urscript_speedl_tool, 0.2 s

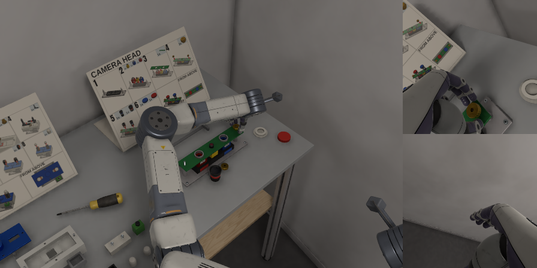R 438 823 397, 0 100 0, 95 0 30, 96, tips 15 -12 123, 21 106 124, 4 106 125, -13 107 122, -28 104 102. L 126 1015 1029, 0 100 0, 41 0 -91, 30, tips 15 -24 125, 24 -69 125, 6 -69 125, -10 -40 66, -22 -39 58. Base. Camera 1097, 0 72 70, 100 0 0

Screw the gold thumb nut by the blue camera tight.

speedl(in_tool([0.000, 0.000, 0.000, 0.00, 0.00, 0.00]), a=5) # right
rq_move(0) # right
set_thumb([0.000, 0.000, 0.000]) # right
set_index([0.000, 0.000, 0.000]) # right
set_middle([0.000, 0.000, 0.000]) # right
set_ring([0.000, 0.000, 0.000]) # right
set_little([0.000, 0.000, 0.000]) # right
speedl(in_tool([-0.003, -0.005, 0.002, -0.01, 0.01, -1.42]), a=5) # left
rq_move(176) # left
set_thumb([0.000, 0.000, 0.000]) # left
set_index([0.000, 0.000, 0.000]) # left
set_middle([0.000, 0.000, 0.000]) # left
set_ring([0.000, 0.000, 0.000]) # left
set_little([0.000, 0.000, 0.000]) # left
set_base([0.000, 0.000, 0.00])
